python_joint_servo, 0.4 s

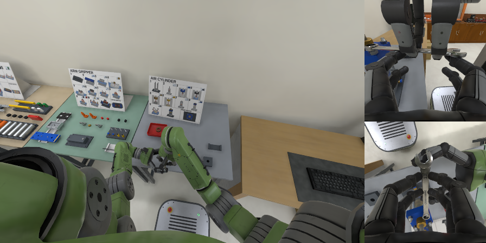R joints -47 -4 30 95 128 148 93, 336 124 165, 0 18 -98, 22 96 18, 8, tips 18 -11 146, 18 13 146, -18 11 146, -18 -11 146. L joints 32 -24 71 14 130 -157 29, 337 125 130, -8 -98 -15, -100 8 0, 72, tips 18 44 147, 18 -44 147, -18 -43 147, -18 44 146. Torso joints 827. Base. Camera 105 12 844, 58 8 -81, 14 -99 0
right.servo_j([-0.822, -0.066, 0.515, 1.652, 2.232, 2.578, 1.627])
right.gripper.move(0.008)
right.move_thumb(0.018, -0.011, 0.146)
right.move_index(0.018, 0.013, 0.146)
right.move_middle(-0.018, 0.011, 0.146)
right.move_ring(-0.018, -0.011, 0.146)
left.servo_j([0.560, -0.422, 1.234, 0.246, 2.268, -2.747, 0.510])
left.gripper.move(0.072)
left.move_thumb(0.018, 0.044, 0.147)
left.move_index(0.018, -0.044, 0.147)
left.move_middle(-0.018, -0.043, 0.147)
left.move_ring(-0.018, 0.044, 0.146)
torso.move(0.827)
base.move(0.000, 0.000, 0.000)

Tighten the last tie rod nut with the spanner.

right.servo_j([-0.822, -0.069, 0.529, 1.649, 2.219, 2.594, 1.616])
right.gripper.move(0.000)
right.move_thumb(0.018, 0.024, 0.123)
right.move_index(0.018, -0.035, 0.109)
right.move_middle(-0.018, -0.035, 0.109)
right.move_ring(-0.018, 0.034, 0.110)
left.gripper.move(0.071)
left.move_middle(-0.018, -0.044, 0.147)
left.move_ring(-0.018, 0.044, 0.147)
